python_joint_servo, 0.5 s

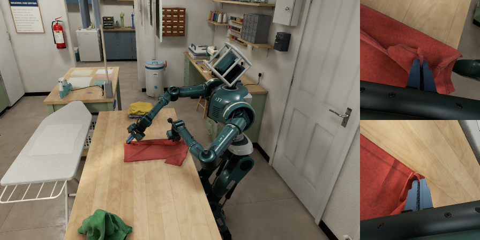R joints 91 -3 -117 50 67 -66 14, 675 -44 925, 57 -26 -78, 60 -52 61, 2. L joints 59 37 -70 118 77 -67 -6, 378 3 936, 2 -58 -82, -98 -16 9, 3. Torso joints 408. Base. Camera 611 1366 1790, -17 -87 -46, -98 18 2
right.servo_j([1.594, -0.052, -2.037, 0.881, 1.177, -1.143, 0.237])
right.gripper.move(0.002)
left.servo_j([1.029, 0.653, -1.222, 2.054, 1.346, -1.165, -0.112])
left.gripper.move(0.003)
torso.move(0.408)
base.move(0.000, 0.000, 0.000)

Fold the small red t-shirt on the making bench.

right.servo_j([1.620, 0.112, -1.972, 1.046, 1.157, -1.058, 0.482])
right.gripper.move(0.000)
left.servo_j([1.145, 0.475, -1.234, 1.993, 1.342, -1.325, 0.186])
left.gripper.move(0.001)
torso.move(0.414)
